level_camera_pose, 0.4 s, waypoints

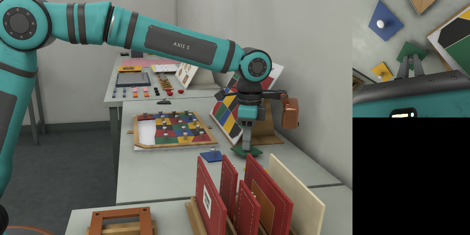R 195 350 813, 0 100 0, 29 0 96, 13. Camera 383, 0 31 95, 100 1 0
R549587453500600500529500596013

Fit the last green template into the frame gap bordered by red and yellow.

R529580461500600500529500596000
